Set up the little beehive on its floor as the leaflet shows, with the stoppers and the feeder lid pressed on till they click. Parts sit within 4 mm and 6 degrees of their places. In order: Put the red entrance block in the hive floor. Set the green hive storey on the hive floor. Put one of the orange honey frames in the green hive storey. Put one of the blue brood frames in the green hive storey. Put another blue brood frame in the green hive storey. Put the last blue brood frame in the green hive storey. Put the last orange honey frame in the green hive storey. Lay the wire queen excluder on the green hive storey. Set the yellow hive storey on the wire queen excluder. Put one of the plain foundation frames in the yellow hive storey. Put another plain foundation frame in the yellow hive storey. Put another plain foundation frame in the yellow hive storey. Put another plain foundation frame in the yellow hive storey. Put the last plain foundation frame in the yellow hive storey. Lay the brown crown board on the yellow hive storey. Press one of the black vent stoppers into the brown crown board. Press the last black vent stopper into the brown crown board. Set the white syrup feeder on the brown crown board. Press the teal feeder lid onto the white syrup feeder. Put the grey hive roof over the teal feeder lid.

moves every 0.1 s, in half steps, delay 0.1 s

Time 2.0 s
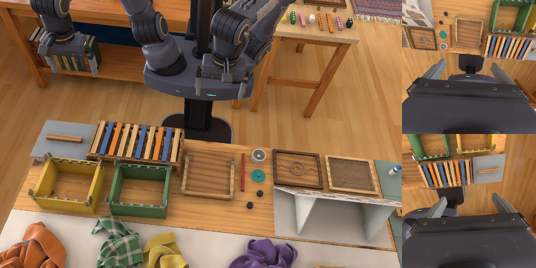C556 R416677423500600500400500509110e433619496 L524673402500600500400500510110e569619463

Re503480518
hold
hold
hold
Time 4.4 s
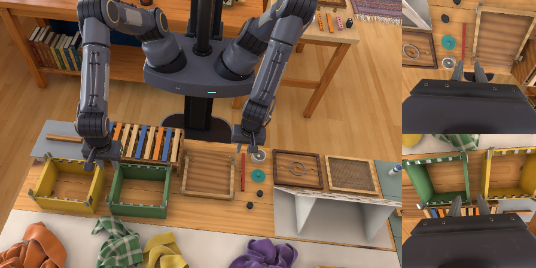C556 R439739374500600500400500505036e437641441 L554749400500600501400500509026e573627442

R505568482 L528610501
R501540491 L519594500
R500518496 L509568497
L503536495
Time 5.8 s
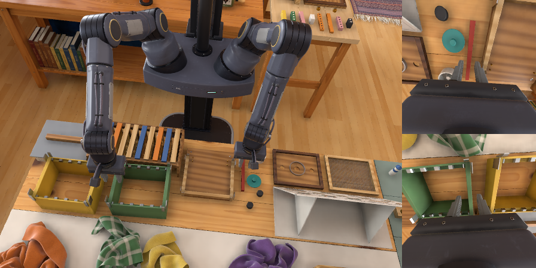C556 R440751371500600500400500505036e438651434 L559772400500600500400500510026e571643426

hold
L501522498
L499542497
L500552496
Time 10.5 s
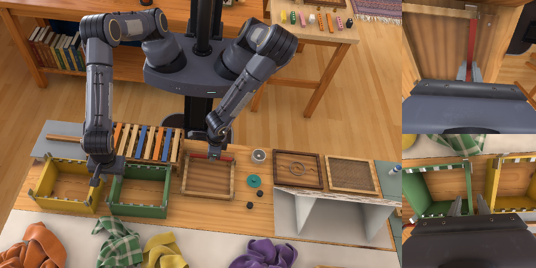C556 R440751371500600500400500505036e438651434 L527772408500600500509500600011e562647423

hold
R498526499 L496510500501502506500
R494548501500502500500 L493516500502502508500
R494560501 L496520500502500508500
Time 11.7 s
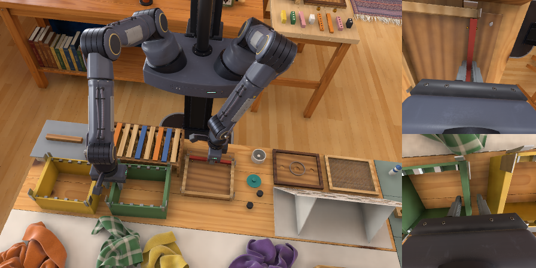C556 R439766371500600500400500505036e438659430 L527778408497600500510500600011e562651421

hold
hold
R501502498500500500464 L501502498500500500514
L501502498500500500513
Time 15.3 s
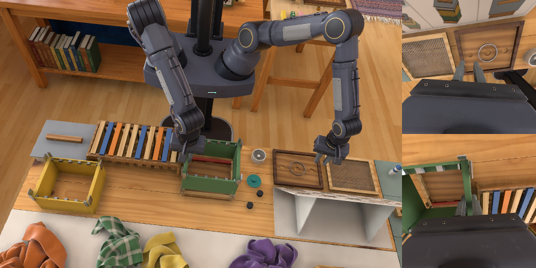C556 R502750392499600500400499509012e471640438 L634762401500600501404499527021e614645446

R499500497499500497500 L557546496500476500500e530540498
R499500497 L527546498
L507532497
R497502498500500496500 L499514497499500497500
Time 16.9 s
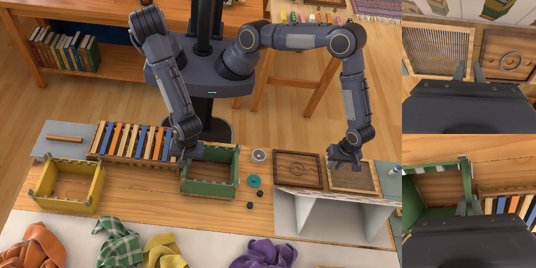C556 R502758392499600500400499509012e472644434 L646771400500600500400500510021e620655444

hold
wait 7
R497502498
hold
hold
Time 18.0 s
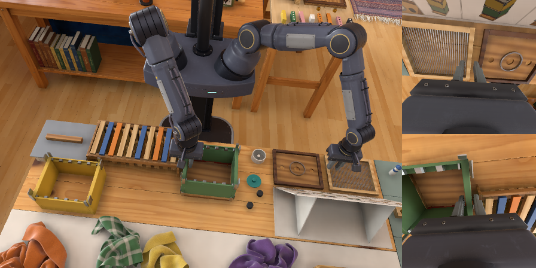C556 R502759392500600500400500509022e472644434 L646771400500600500400500510021e620655444

hold
R496474502
R489446510500500500504
R470430524
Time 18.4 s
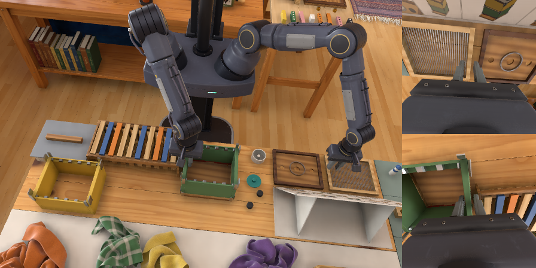C556 R501755392500600500400500509022e471643435 L647771400500600500400500510021e620655444

R450440541
R427466555
R416496565500500500497
R408520569
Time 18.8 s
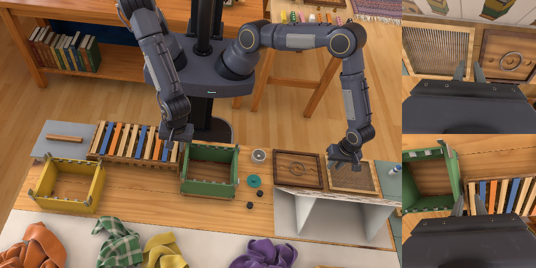C556 R490745402500600499400500509026e463632445 L646771400500600500400500510021e620655444

R412532567503500499500
R436542547503500499507
R462544526
R484542511
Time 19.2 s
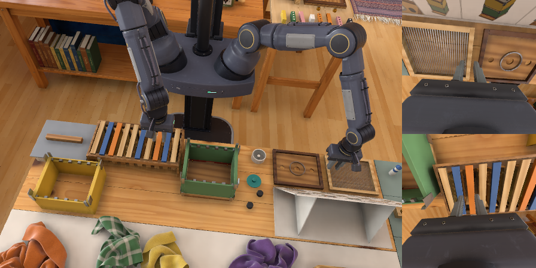C556 R475751413500600500400500509024e454628449 L646771400500600500400500510021e620655444

R494536501
R499524497
hold
hold
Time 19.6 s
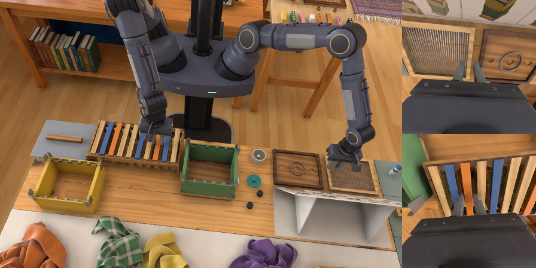C556 R474757414500600500400500509023e455631446 L646771400500600500400500510021e620655444

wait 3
R499504497
R499508497
R501516498
R501522498
R499516497
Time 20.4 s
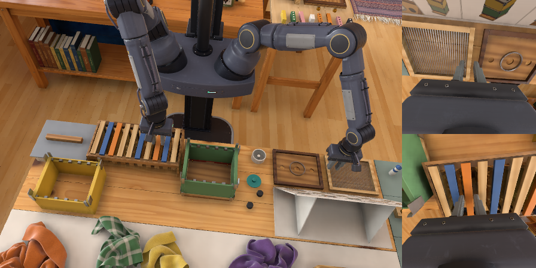C556 R475758414500600500400500509023e456632445 L646771400500600500400500510021e620655444

R498508496
hold
R499504497500498500486
hold
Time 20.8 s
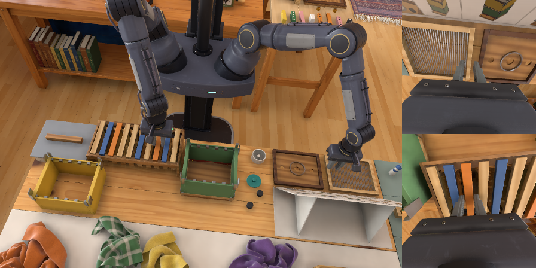C556 R475760414500600500400500509023e456633444 L646771400500600500400500510021e620655444

hold
hold
hold
hold
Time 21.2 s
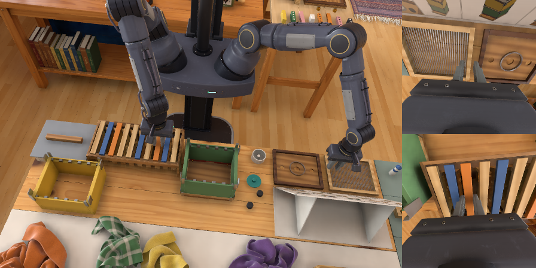C556 R475760414500600500400500508018e457633444 L646771400500600500400500510021e620655444

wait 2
R497472498e483474530
R498438496
R500406493
R506392490
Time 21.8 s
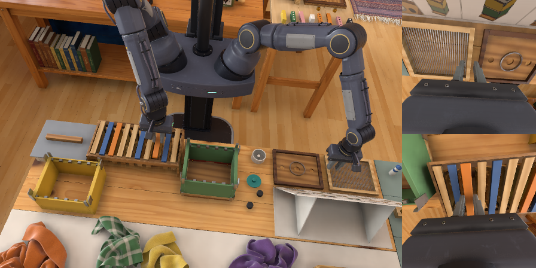C556 R475751414500600500400500508018e454630448 L646771400500600500400500510021e620655444

R523388486
R542398482
R564418474
R582434465
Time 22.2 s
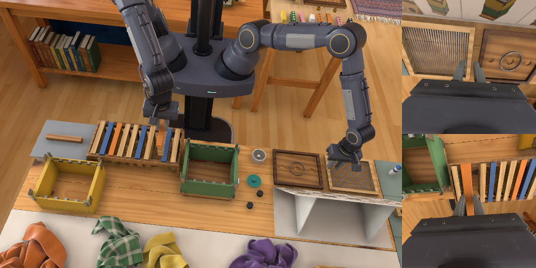C556 R481729412500600500400500508018e451621460 L646771400500600500400500510021e620655444

R594454461
R601470458
R603484454
R610486452
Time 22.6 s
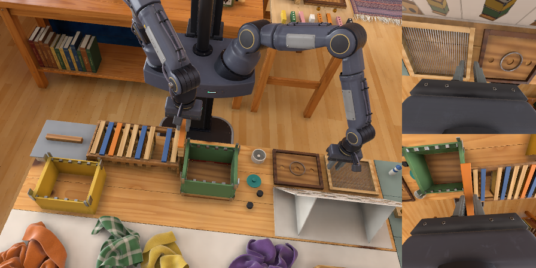C556 R501720404500600500400500508018e460622457 L647771400500600500400500510021e620655444

R615488450
R617492451
R612510455
R602534459499502497500
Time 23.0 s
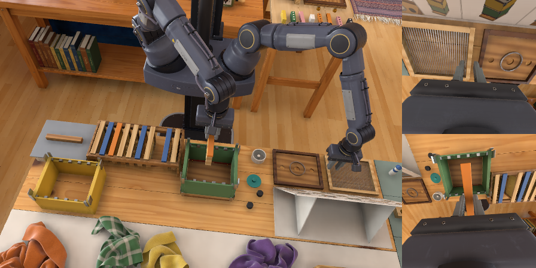C556 R524718395499600500400499508018e476630448 L647771400500600500400500510021e620655444

R585566464
R561590472498500499500
R538610482
R518610490
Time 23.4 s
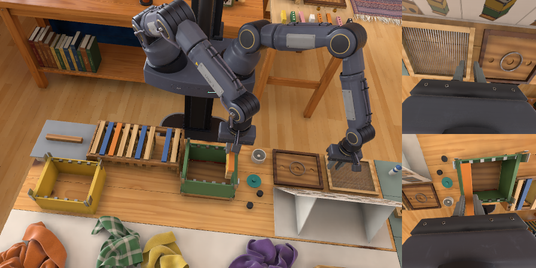C556 R541732389500600500400500509018e490643440 L647771400500600500400500510021e620655444

R503596495
R496568495
R496540495
hold
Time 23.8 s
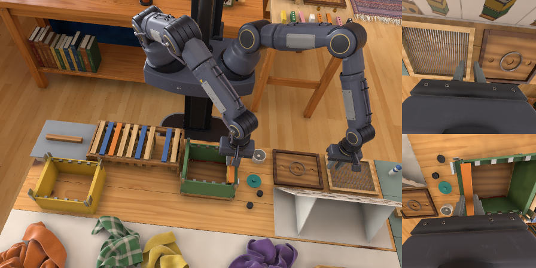C556 R542749388500600500400500508018e495652436 L646771400500600500400500510021e620655444

hold
hold
R493506496497500501500
R489510495494500501500
R489512495
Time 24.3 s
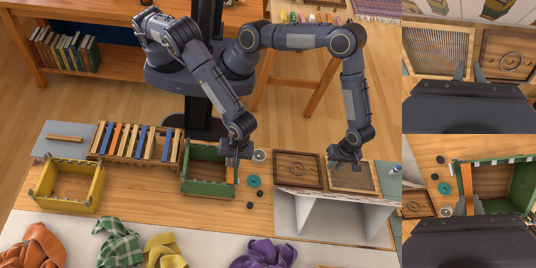C556 R542750388500600498400500508018e495653436 L647771400500600500400500510021e620655444

R494510498497502501500
R496506502
R497504508
R497504505504500498500
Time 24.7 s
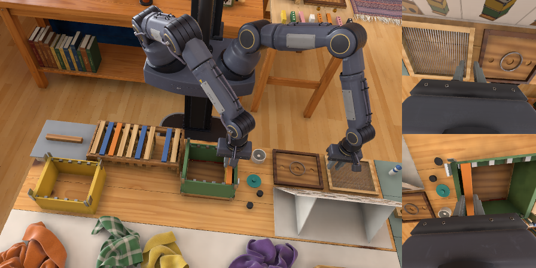C556 R541751388499600496400500509018e496652436 L647771400500600500400500510021e620655444

R497504501506500499515
R497504501507498500505
hold
hold
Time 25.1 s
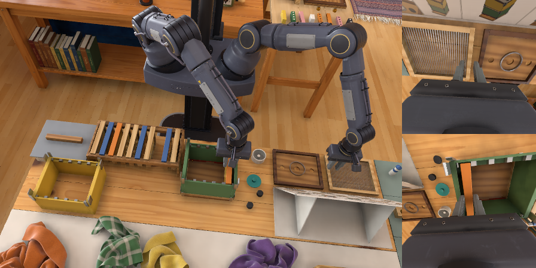C556 R540751389500600499400500509028e495652436 L646771400500600500400500510021e620655444

hold
hold
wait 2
R494476501
R485448505500500500503
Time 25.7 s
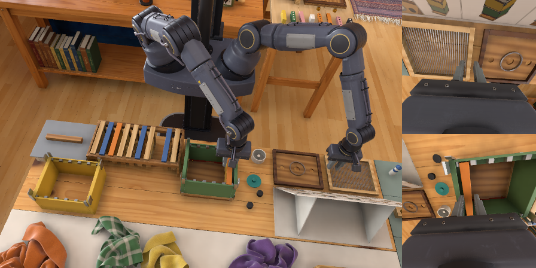C556 R540751389500600499400500509023e495652436 L646771400500600500400500510021e620655444

R463432514
R437444524
R416468531
R405494534
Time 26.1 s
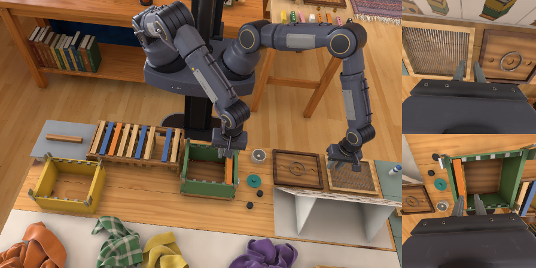C556 R534739392500600499400500509026e488642440 L647771400500600500400500510021e620655444

R398508537e428450530
R396510540
R390514541
R390516541
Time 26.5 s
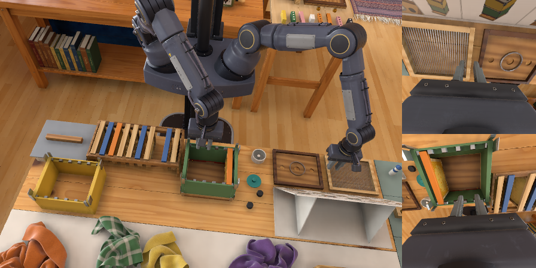C556 R514739400500600499400500509026e474633445 L646771400500600500400500510021e620655444

R391518540
R397520538503500499500
R409538534
R431556527
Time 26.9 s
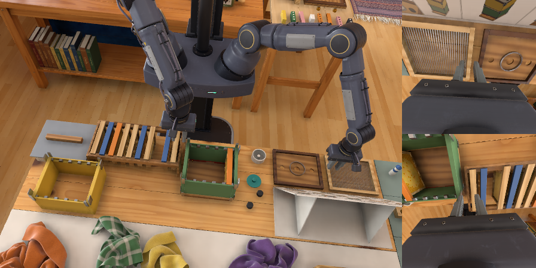C556 R492742409500600499400501508026e461627450 L646771400500600500400500510021e620655444

R459562516
R480556506
R497546501
R500538500
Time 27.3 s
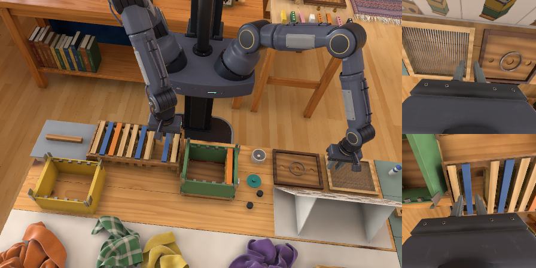C556 R482753413501600500400501508026e458630447 L646771400500600500400500510021e620655444

R500524500
hold
hold
hold
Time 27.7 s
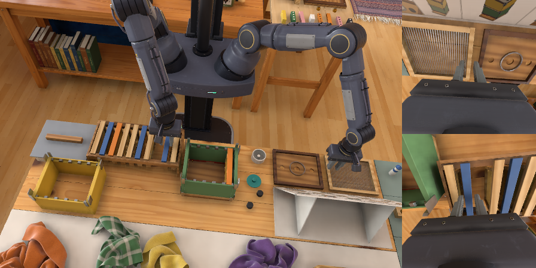C556 R482758414500600500400500509026e460633444 L646771400500600500400500510021e620655444

R499512497
R498522499500500500483
R498520499
hold
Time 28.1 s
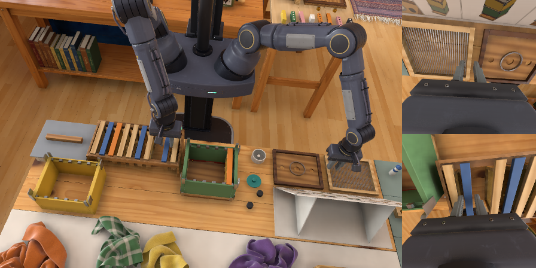C556 R482760414500600500400500509026e460634443 L646771400500600500400500510021e620655444

hold
hold
hold
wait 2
R497470498
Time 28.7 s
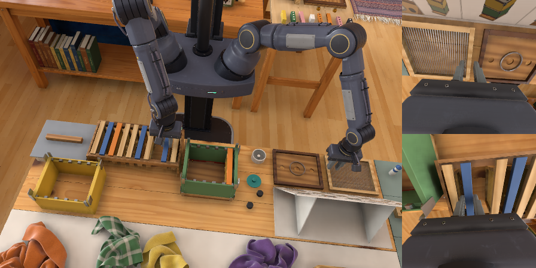C556 R483760414500600500400500509018e461634442 L646771400500600500400500510021e620655444

R496434500
R497404501
R499392497
R510386488
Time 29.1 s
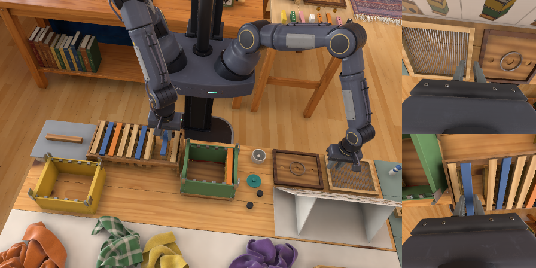C556 R482745414500600500400500509018e457627450 L646771400500600500400500510021e620655444

R522390481
R547402468
R571416460
R589442450
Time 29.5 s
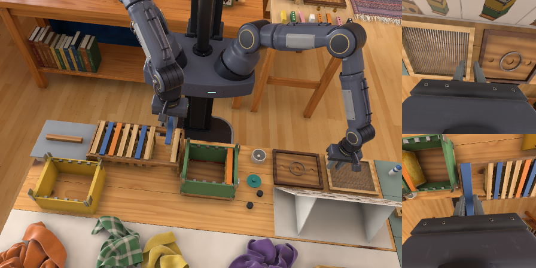C556 R489723410500600500400500508018e454620461 L646771400500600500400500510021e620655444

R601460443
R601484443
R601500443
R605520444
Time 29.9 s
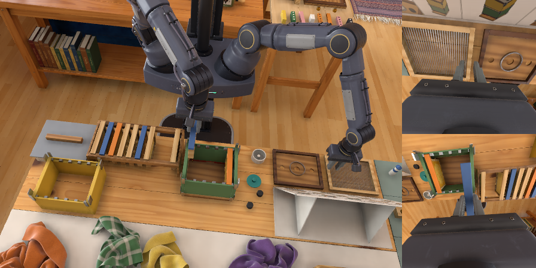C556 R509716399500600500400500509018e465624455 L646771400500600500400500510021e620655444

R603542447
R586570458
R561592472
R533610486
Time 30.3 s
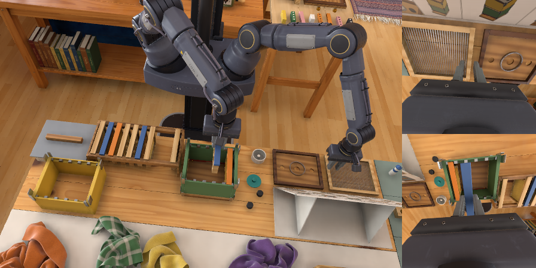C556 R529726391500600501400500508018e481635444 L647771400500600500400500510021e620655444

R514614493
R499600497e513532480
R495570497e504518486
R497540498
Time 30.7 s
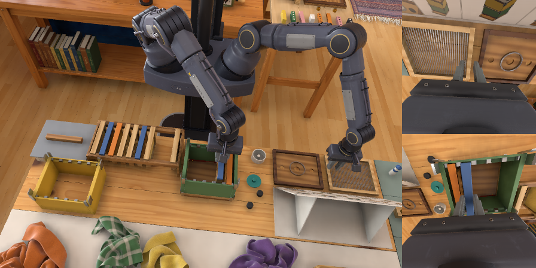C556 R532746390500600500400500509018e488646437 L646771400500600500400500510021e620655444

hold
hold
R497502498
hold
R497508493497500501500
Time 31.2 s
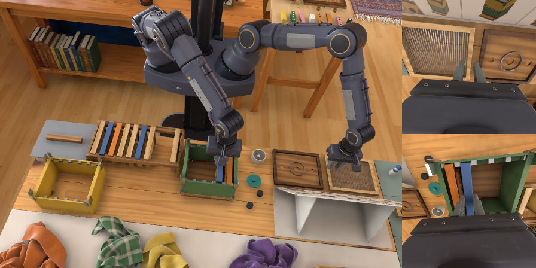C556 R532749390500600500400500509018e488648436 L647771400500600500400500510021e620655444

R499510490493500500500
R500512493493500500500
R500508496
R499506502
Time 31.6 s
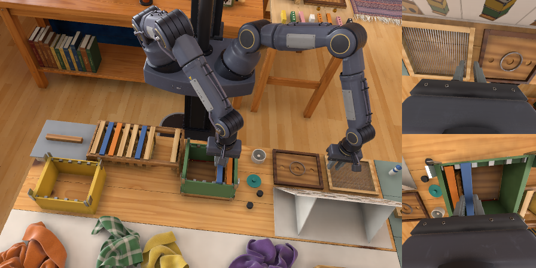C556 R532751389500600496400500509018e489648436 L647771400500600500400500510021e620655444

R498504506
R498508506
R498512499503500499500
R499516497507500500500
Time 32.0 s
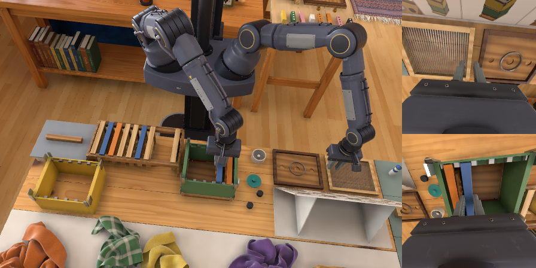C556 R532751390500600496400500509018e489647436 L646771400500600500400500510021e620655444

R498514496507500500514
R499508494506500499505
hold
R498504496500500500500
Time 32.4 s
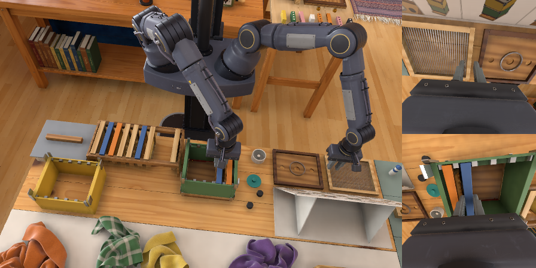C556 R532753389500600500400500509018e489650434 L646771400500600500400500510021e620655444

hold
hold
R499502497
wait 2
R494472501
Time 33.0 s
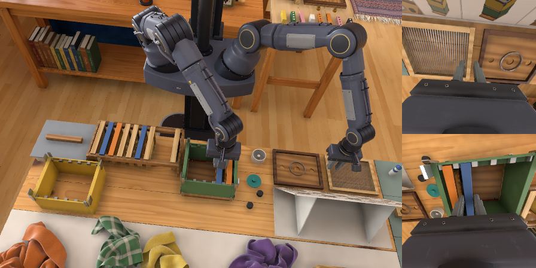C556 R532753389500600500400500509023e489650434 L646771400500600500400500510021e620655444

R485444505
R458430513
R428444523
R404466531
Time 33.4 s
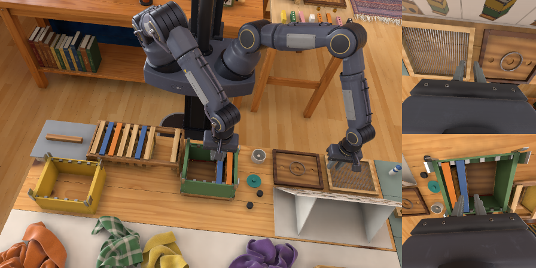C556 R527742392500600499400500509023e485643438 L647771400500600500400500510021e620655444

R393488533
R386500534
R385504531
R387506535
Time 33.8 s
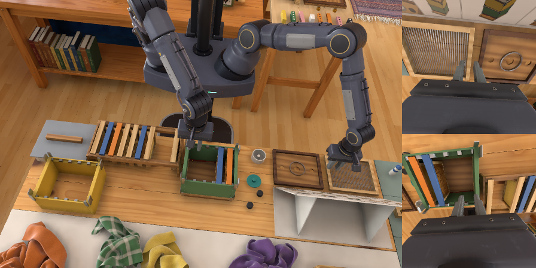C556 R505739399500600499400500509023e471632444 L646771400500600500400500510021e620655444

R391508540
R394506539
R395506537
R392508538
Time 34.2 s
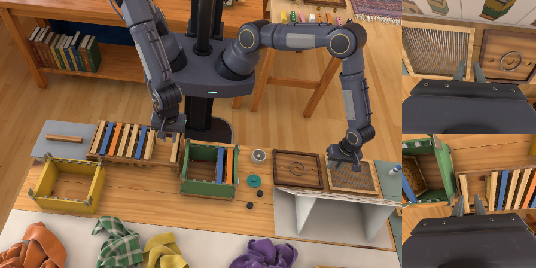C556 R483740407500600499400500509023e457627451 L646771400500600500400500510021e620655444

R396518540
R404538535
R418556531
R449562517
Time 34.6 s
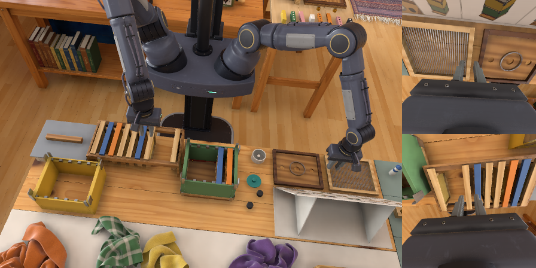C556 R463745414500600499400500509023e446624456 L646771400500600500400500510021e620655444

R475560505
R492550497
R496538495
R496524495
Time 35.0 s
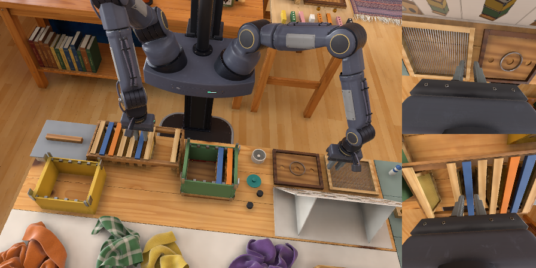C556 R459756416500600500400500509023e445630449 L646771400500600500400500510021e620655444

hold
hold
hold
R498506496
R497510493501500498500
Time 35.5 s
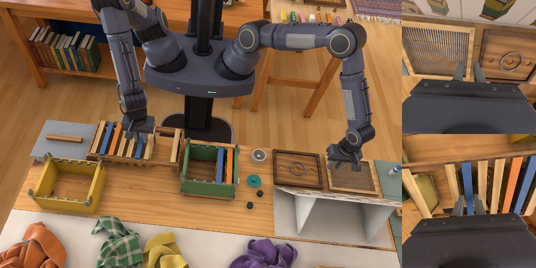C556 R458757416500600500400500509023e445631448 L646771400500600500400500510021e620655444

R497518493
R499522494
R498516496
R498508496
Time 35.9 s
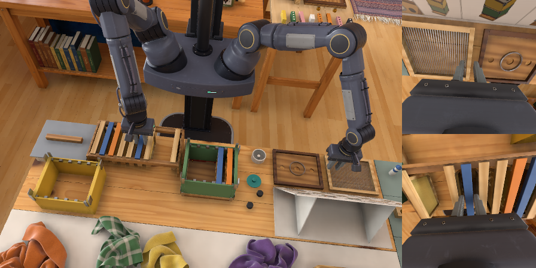C556 R458760415501600500400501509023e445633446 L646771400500600500400500510021e620655444

hold
R498504499500500500486
hold
hold
hold
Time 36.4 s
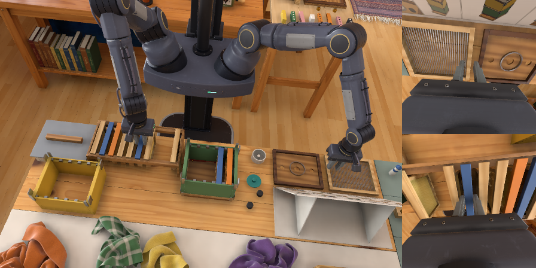C556 R458760415501600500400501509018e445633446 L646771400500600500400500510021e620655444

hold
hold
R496470495
R496434495
R498402499
